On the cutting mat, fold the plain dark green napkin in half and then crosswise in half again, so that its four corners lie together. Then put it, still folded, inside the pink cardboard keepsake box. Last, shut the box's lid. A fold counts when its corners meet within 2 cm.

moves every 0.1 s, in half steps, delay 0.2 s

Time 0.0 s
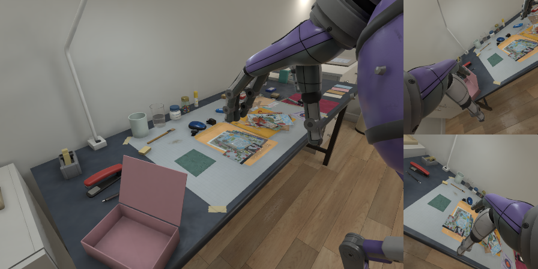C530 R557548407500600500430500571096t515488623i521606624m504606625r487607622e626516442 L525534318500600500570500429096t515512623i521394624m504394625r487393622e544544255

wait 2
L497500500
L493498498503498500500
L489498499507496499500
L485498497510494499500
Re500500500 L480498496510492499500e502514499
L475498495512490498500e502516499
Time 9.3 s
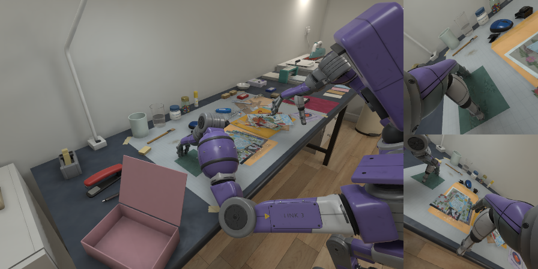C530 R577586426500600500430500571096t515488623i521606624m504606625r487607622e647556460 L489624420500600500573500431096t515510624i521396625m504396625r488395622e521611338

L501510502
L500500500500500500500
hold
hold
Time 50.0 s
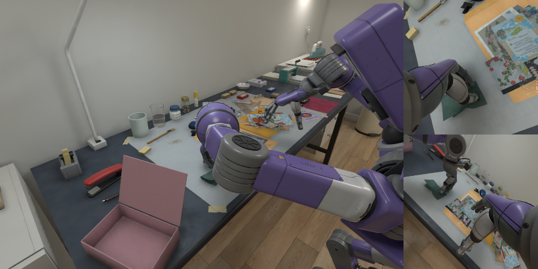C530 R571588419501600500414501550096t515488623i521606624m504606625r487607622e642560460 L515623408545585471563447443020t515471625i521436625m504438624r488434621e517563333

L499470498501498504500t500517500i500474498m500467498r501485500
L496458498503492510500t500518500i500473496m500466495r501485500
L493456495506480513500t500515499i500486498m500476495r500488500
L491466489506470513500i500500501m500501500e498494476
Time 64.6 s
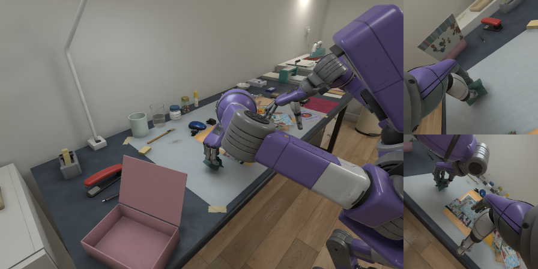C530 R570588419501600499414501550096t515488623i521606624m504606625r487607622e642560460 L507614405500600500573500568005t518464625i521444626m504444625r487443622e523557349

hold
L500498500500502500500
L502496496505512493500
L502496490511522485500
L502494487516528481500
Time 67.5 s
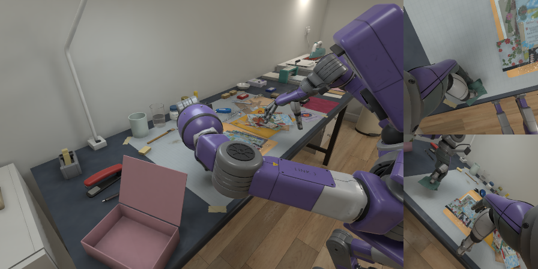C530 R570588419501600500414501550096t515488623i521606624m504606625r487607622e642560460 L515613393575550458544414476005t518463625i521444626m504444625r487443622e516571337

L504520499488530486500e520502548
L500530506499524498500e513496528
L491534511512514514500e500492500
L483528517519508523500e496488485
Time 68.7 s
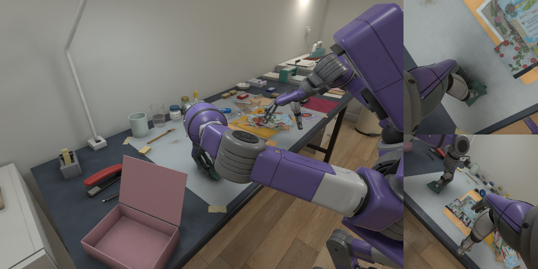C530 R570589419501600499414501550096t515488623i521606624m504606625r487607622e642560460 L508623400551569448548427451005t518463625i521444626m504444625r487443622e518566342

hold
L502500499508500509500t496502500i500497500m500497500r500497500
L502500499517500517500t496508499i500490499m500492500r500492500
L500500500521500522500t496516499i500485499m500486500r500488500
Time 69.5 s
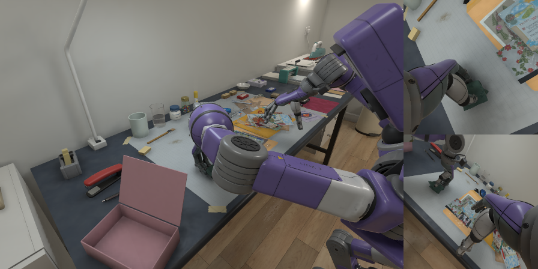C530 R570588419501600499414501550096t515488623i521606624m504606625r487607622e642560460 L507623402537585462560447440029t514476624i521432624m504433625r487433622e516564332

L500504500526500528500i500494501
L500506500525500526500i500494501m500497501
L498506501524500522500m500501501
L498504501521500519500m500503500e496524467
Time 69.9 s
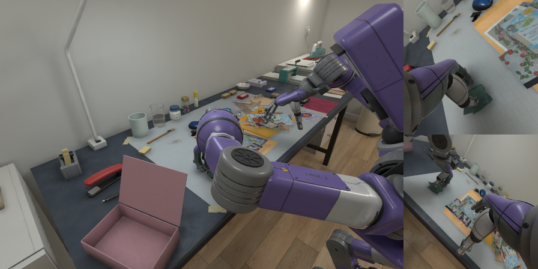C530 R570589419501600499414501550096t515488623i521606624m504606625r487607622e642560460 L506624403520596479568471432039t515479624i521428625m504424625r487426622e515564320

L498504501517500517500
L499502498509500511500i500501500
Li500503499
hold
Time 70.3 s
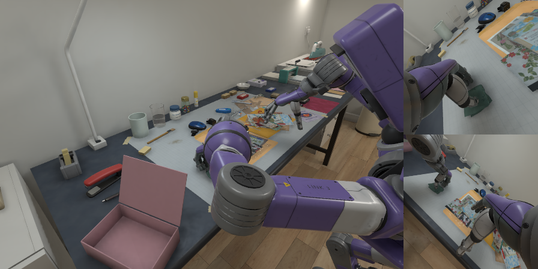C530 R570589419501600499414501550096t515488623i521606624m504606625r487607622e642560460 L505625404505600495570493429040t515479624i521423626m504426625r487426622e515568313

Li500502500
L500500500502500499500t500498500i500502500m500502500r500504500
L502490499506500500500t500496500i500504500m500504500r500506500
L505478496511500504500i500505500m500504500
L512476495513500502500t500496500i500504500m500504500
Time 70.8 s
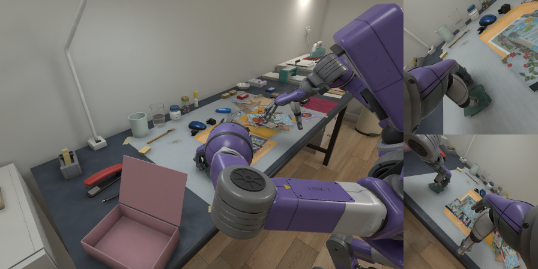C530 R570588419501600499414501550096t515488623i521606624m504606625r487607622e642560460 L505624403504600496571495429038t515479624i521427625m504426625r487427622e515568312

L516484494510498497500i500501500m501500500r500503500
L520492496508498494500t501486497i500507498m501504499r500503500
L522496495505498493500t500499500i500501500m501500500r500501500
L516500497t501490498i500506499m500504500r500503500
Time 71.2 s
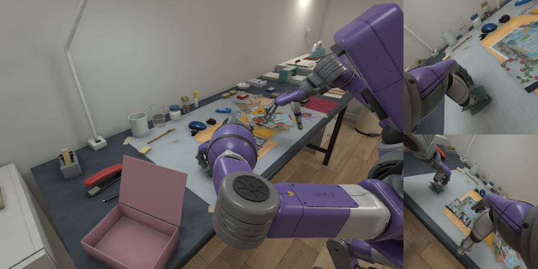C530 R570588419501600499414501550096t515488623i521606624m504606625r487607622e642560460 L507621403503600504571500429029t515475624i521431625m504431625r487433622e515568308

Lt499506502i500498501m499500501r500498500
hold
L500500500
Lt500503500
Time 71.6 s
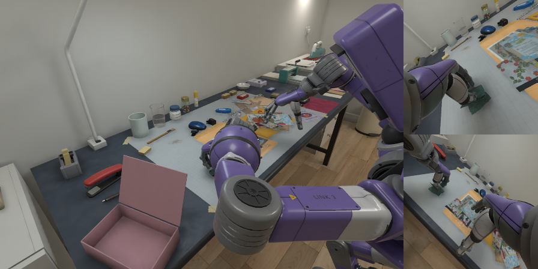C530 R570588419501600499414501550096t515488623i521606624m504606625r487607622e642560460 L510620402506600506572500430018t516467623i521436624m504433625r487435622e515568307

hold
hold
L507500499499500498500t500495500i500503500m500504500r500505500
L513500500i500504500m500505500r500506500
L513502500497500497500i500504500m500505500
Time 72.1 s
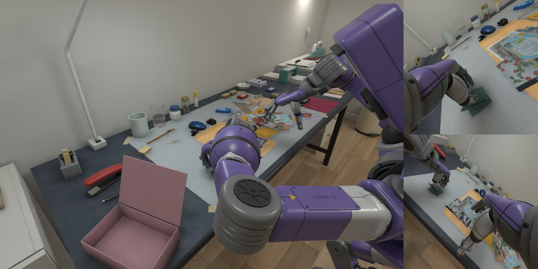C530 R570588419501600499414501550096t515488623i521606624m504606625r487607622e642560460 L510620402506600506572500430026t515474624i521433625m504433625r487432622e515568307

L511506501t500499500m500501500r500503500
L507512499497500497500t501493498i500504499m501502499r500504500
L504514499t500499500i500501500m500502500r500501500
L502516499t500495498i500502499m500502499r500504500
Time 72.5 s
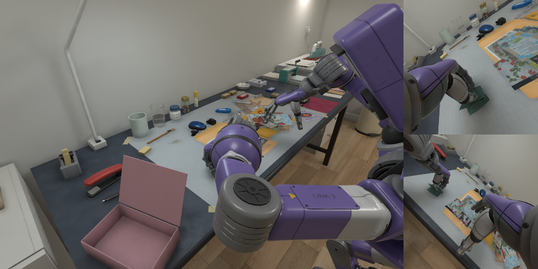C530 R570588419501600499414501550096t515488623i521606624m504606625r487607622e642560460 L513621402508600505572498430017t515469624i521437625m504438625r487438622e515568307

L503514500t501489497i500506499m500504499
L500510500t501484494i500509497m500505498
Lt501487496
Lt500495498i500503499r500502500
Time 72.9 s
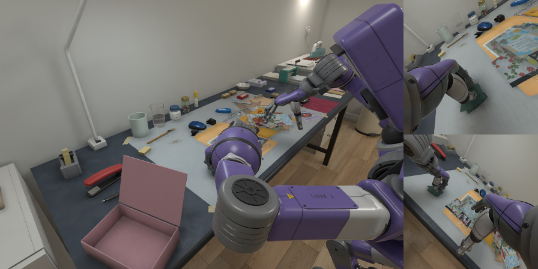C530 R570588419501600499414501550096t515488623i521606624m504606625r487607622e642560460 L513624402509600504572496430008t516463623i521441624m504440624r487442622e515569308

Lt500500501i500501500
Lt500503502i500500501m500499501
Lt500505502i500499500
Li500499501r500502500
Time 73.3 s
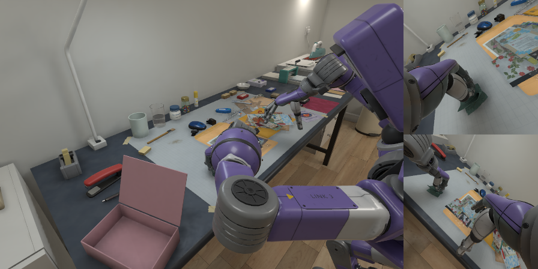C530 R570588419501600499414501550096t515488623i521606624m504606625r487607622e642560460 L513624402509600504572497430000t516455621i521444624m504444623r487445622e515570308

Lt500504502m500500501
Lt500504502i500499501
hold
Lr500501500
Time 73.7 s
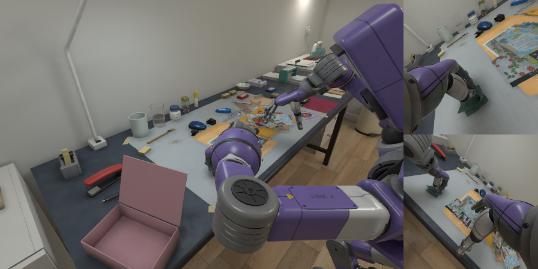C530 R570588419501600499414501550096t515488623i521606624m504606625r487607622e642560460 L513624402509600504572497430003t516460623i521443625m504443625r487446622e515570308

Lm500501500
L500498500499500498500
L500492500496500495500t500502500i500498500m500498500r500497500
L498486501495500494500t499505500i500496500m500495500r500492500
L498484501495500494500t499507500i500495500m500494500r500490500
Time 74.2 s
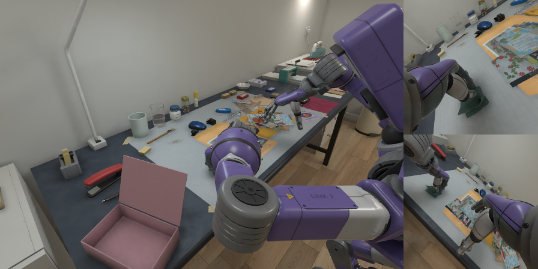C530 R570588419501600499414501550096t515488623i521606624m504606625r487607622e642560460 L513624402509600504572496430004t516462624i521443625m504444625r487447622e515570308

L498484501494500492500r500492500
L498484501494500492500
L498486501493500495500
L498490501m500499500
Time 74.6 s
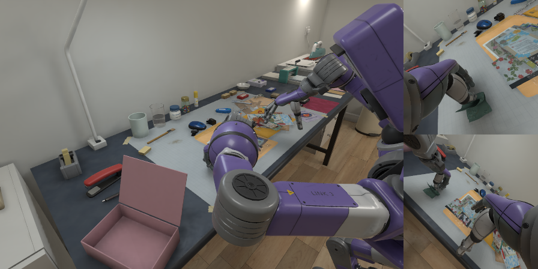C530 R570588419501600499414501550096t515488623i521606624m504606625r487607622e642560460 L513620402515599499571489431016t515469624i521438625m504438625r487437622e515568309

hold
L500500500
hold
L502502499501500502500
L505502496507502505500
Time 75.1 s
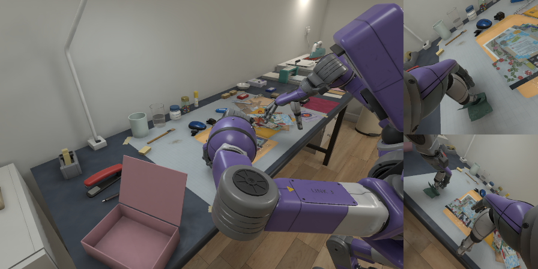C530 R570588419501600499414501550096t515488623i521606624m504606625r487607622e642560460 L513619402516599497571486431018t515469624i521437625m504437625r487437622e515567311

L508504494512502511500e502504475
L511504488517502517500e504506468
L514506486520500520500e504510462
L515508484520500520500
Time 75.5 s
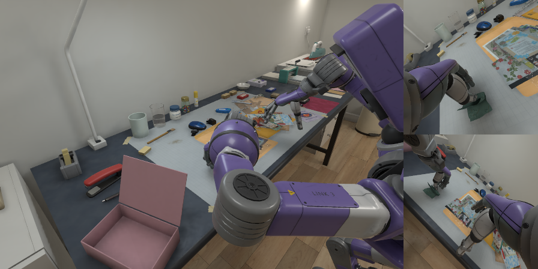C530 R570589419501600499414501550096t515488623i521606624m504606625r487607622e642560460 L514619402512599501571492430018t515469624i521437625m504437625r487437622e515567308

L514510486520500520500
L512512487518500519500
L511514491516500515500
L508514494513500512500
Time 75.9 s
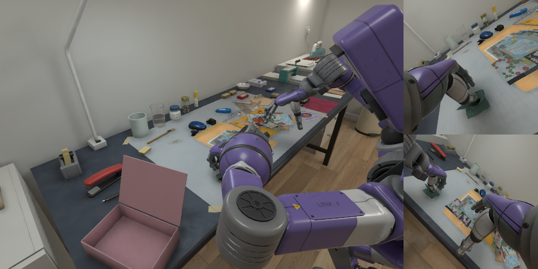C530 R570589419501600499414501550096t515488623i521606624m504606625r487607622e642560460 L516621399497599515570513430018t515469624i521437625m504437625r487437622e516571301

L505510496511500509500
L503506497
L502502499501500502500
hold
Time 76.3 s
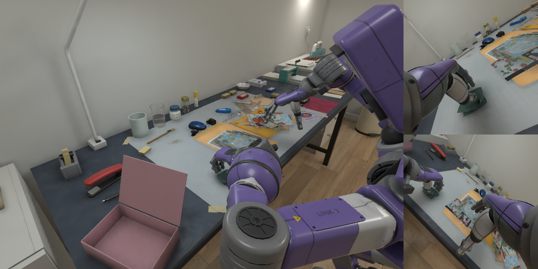C530 R570588419501600499414501550096t515488623i521606624m504606625r487607622e642560460 L517623398488596525568527432018t515469624i521437625m504437625r487437622e516575297

hold
Lt501500501i500508500m500509501r500507500
hold
Li500508500m500508500
Lt500501500i500503500
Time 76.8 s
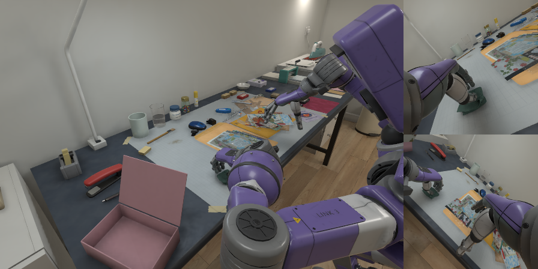C530 R570588419501600499414501550096t515488623i521606624m504606625r487607622e642560460 L517623398487596526568528432017t515469624i521437625m504437625r487437622e516575297

hold
hold
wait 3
L497502503489500491500
L495504504480502483500
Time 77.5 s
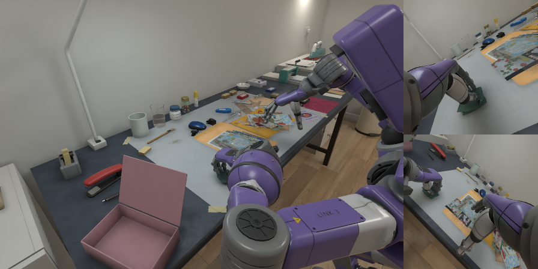C530 R570588419501600499414501550096t515488623i521606624m504606625r487607622e642560460 L517623398487596526568527432008t515469624i521446625m504446626r487443622e516575297

L495504504478502480500
L497504503480500480500e495478522
L497506503482500481500
L498506504486500486500
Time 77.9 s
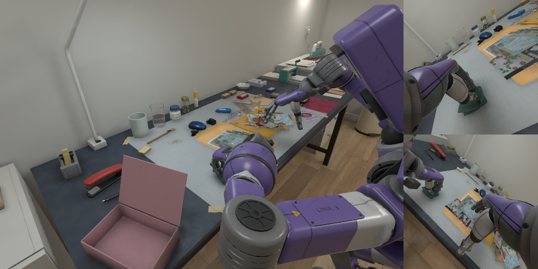C530 R570589419501600499414501550096t515488623i521606624m504606625r487607622e642560460 L517624398497599515570513429008t515468624i521446625m504446625r487443622e516573300

L498504501492500491500
L500504500497500497500
hold
hold
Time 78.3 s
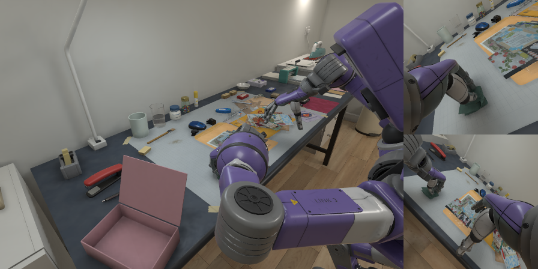C530 R570589419501600499414501550096t515488623i521606624m504606625r487607622e642560460 L517624398507600505570498429008t515469624i521446625m504446625r487444622e515570304

hold
L500506500
L500510500
hold
L500512497
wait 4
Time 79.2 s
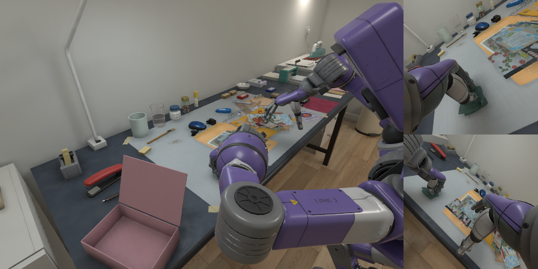C530 R571588419501600499414501550096t515488623i521606624m504606625r487607622e642560460 L517625398507600505570499429008t515469624i521446625m504447624r487444622e515570304

hold
Lt498513500
hold
hold
L502512499
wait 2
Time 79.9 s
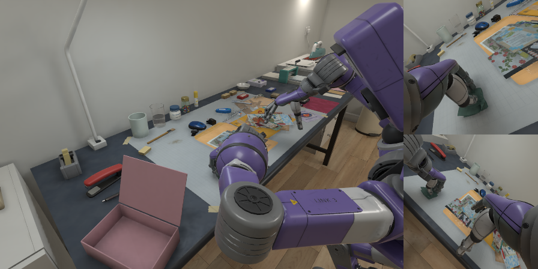C530 R571588419501600499414501550096t515488623i521606624m504606625r487607622e642560460 L517625398507600505570498429013t514475623i521446625m504449624r487444622e515570304

hold
L500510497
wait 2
L500496500
L500492500
L495486504497498497500
L492480506492498491500
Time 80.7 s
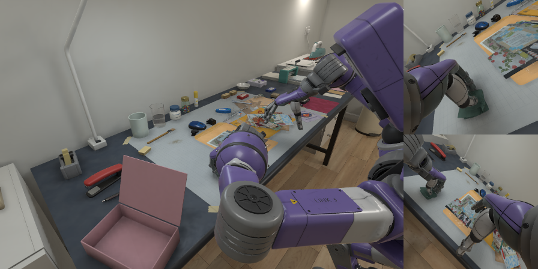C530 R570589419501600499414501550096t515488623i521606624m504606625r487607622e642560460 L517624398508600504570498429019t513480624i521446625m504447625r487444622e515570304

L488476513484500485500
L488480513483500483500
L494488508488500489500
hold
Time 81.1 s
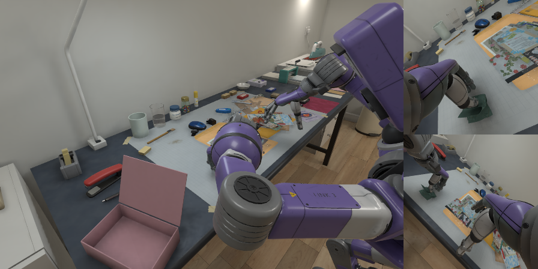C530 R570588419501600500414501550096t515488623i521606624m504606625r487607622e642560460 L515620400516599497570486430021t513482624i521446625m504446625r487444622e515567308

L499500498
hold
L500500500
L499500498501508502500
L496500495503518503500
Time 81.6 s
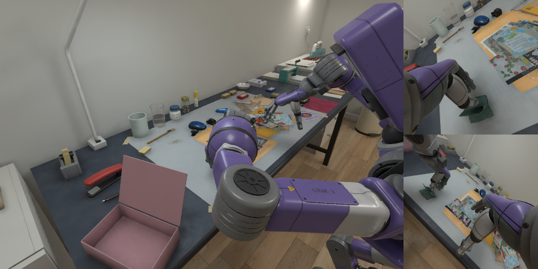C530 R570588419501600499414501550096t515488623i521606624m504606625r487607622e642560460 L515619400519598493570482431021t513482624i521446625m504446625r487444622e515566311

L501500492505520503500
L510502487507520505500
L514504486508518506500
L512508487508516506500
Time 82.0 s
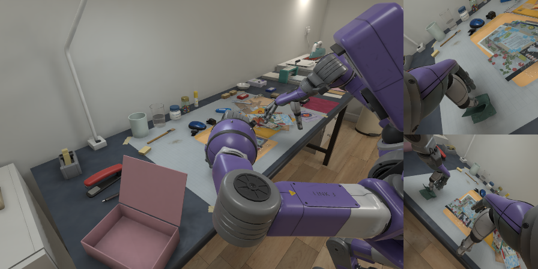C530 R570588419501600499414501550096t515488623i521606624m504606625r487607622e642560460 L515619399516598494563485424021t513482624i521446625m504446625r487444622e515567308

L511510488507510505500
L508512488508504504500
L508512491508502504500
L505512493508500504500
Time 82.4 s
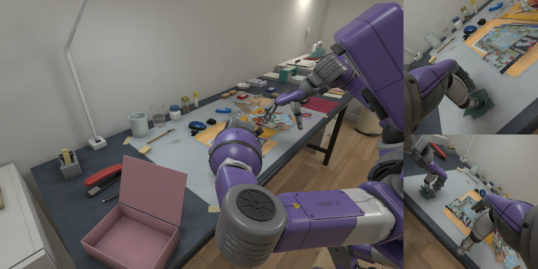C530 R570588419501600499414501550096t515488623i521606624m504606625r487607622e642560460 L517621397511599498554492417021t513482624i521446625m504446625r487444622e516570302

L502508496505500503500
hold
hold
L500500500
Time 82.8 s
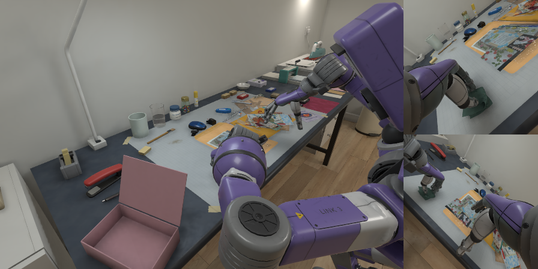C530 R570588419501600499414501550096t515488623i521606624m504606625r487607622e642560460 L518623395509600503554498416021t513482624i521446625m504446625r487444622e516572298

hold
L502500496509500508500
L502500493523498515500
L504500489531498518500
L505502490532500520500
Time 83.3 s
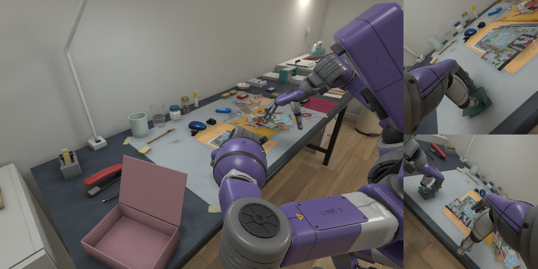C530 R570588419501600499414501550096t515488623i521606624m504606625r487607622e642560460 L518623395508600503554499416021t513482624i521446625m504446625r487444622e517573297

L505502493523502515500
hold
hold
L500504500500500500500
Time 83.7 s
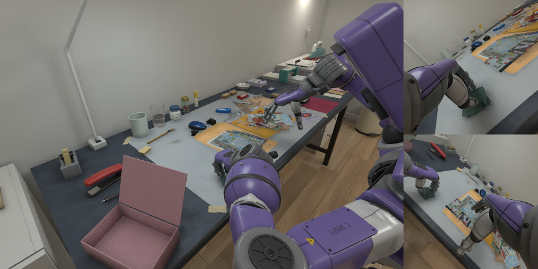C530 R570588419501600499414501550096t515488623i521606624m504606625r487607622e642560460 L519623394495597524553523418021t513482624i521446625m504446625r487444622e520578287

L500504500
hold
Li500505497m501504496r500501500
Li500506497m501510493r502514493
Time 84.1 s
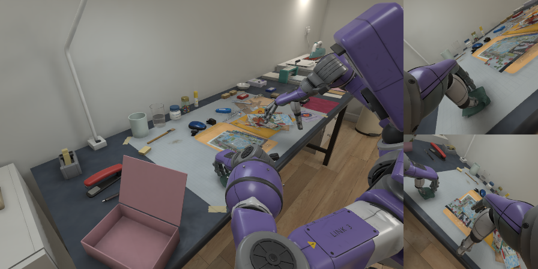C530 R570588419501600499414501550096t515488623i521606624m504606625r487607622e642560460 L519623394493596527552526419021t513481624i521446625m504446625r487444622e520578287

Li499506497m501510493
Li499506496m500508493r502512493
Lm500504495r501506495
Li500504497m500503495r500503495
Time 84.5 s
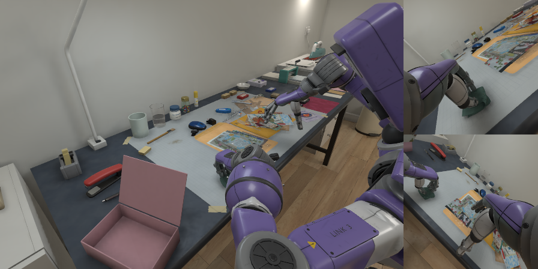C530 R570588419501600499414501550096t515488623i521606624m504606625r487607622e642560460 L519623394493596527552526419013t513481624i521452622m505456618r489456616e520578287

Li500503496m501502495r500502496
Li500503496m500502495r500502496
Li500503496m500502495r500502495
Li500504496m500501497r500502495
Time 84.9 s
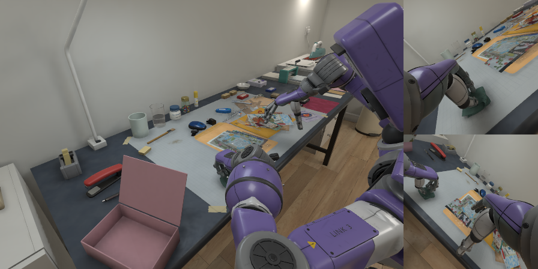C530 R570588419501600499414501550096t515488623i521606624m504606625r487607622e642560460 L519623394493596527552526419008t513481624i520458617m505460611r490461610e520578287

Lr500502495
Li500502498r501502496
hold
Li500496504m500496506r500496505
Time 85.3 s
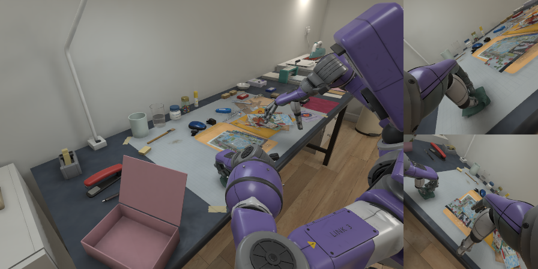C530 R570588419501600499414501550096t515488623i521606624m504606625r487607622e642560460 L519623394493596527552526419005t513481624i520462612m505461607r490463604e520578287

Li500495505m499493508r498490509
Lm500493507
Li500496504m500494506r499493507
Li500496504m500496505r499496505
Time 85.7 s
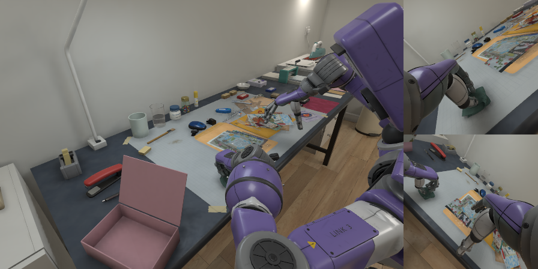C530 R570588419501600499414501550096t515488623i521606624m504606625r487607622e642560460 L519623394493596527552526419008t513481624i520459615m505458613r490460607e520578287

Li500496503m500497504r500497504
Li501496503m499498504r500496504
Lr500496504
Li500497502r499496504
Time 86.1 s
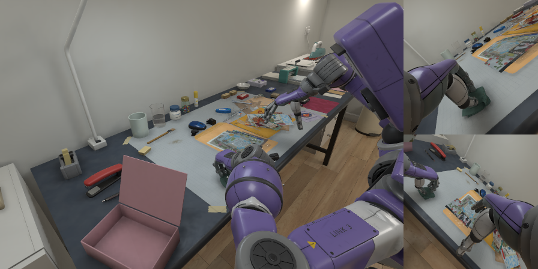C530 R570588419501600499414501550096t515488623i521606624m504606625r487607622e642560460 L519623394493596527552526419014t513481624i520454620m505451619r488452615e520578287

Li500499501
hold
hold
L497508503487498490500
L494512505474498482500e486472539
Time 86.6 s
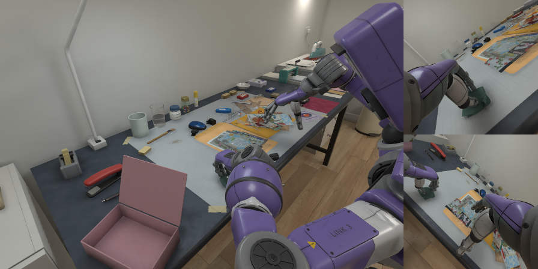C530 R570588419501600499414501550096t515488623i521606624m504606625r487607622e642560460 L519623394493596527552526419016t513481624i521450623m504450622r488448620e520578287

L494512508471500478500e485472544
L495512507472500479500e487478543
L498512504476500481500
L500508503480500486500
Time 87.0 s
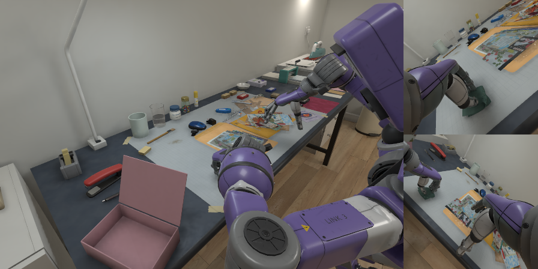C530 R570589419501600499414501550096t515488623i521606624m504606625r487607622e642560460 L518624394505599510555506416016t513481624i521451623m504450622r488448620e518574293

L498506501488500492500
hold
hold
L502504499
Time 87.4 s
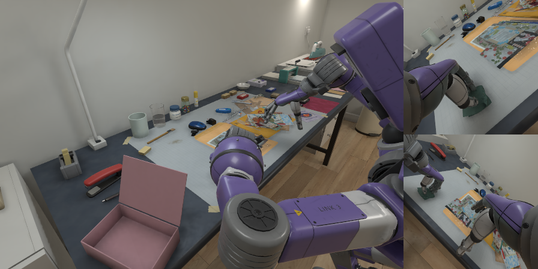C530 R570589419501600499414501550096t515488623i521606624m504606625r487607622e642560460 L518625395514599499555492417016t513481624i521451623m504451622r488448620e516572299

L502506499
L502508499
L500510500
hold
L500510497
L500512497
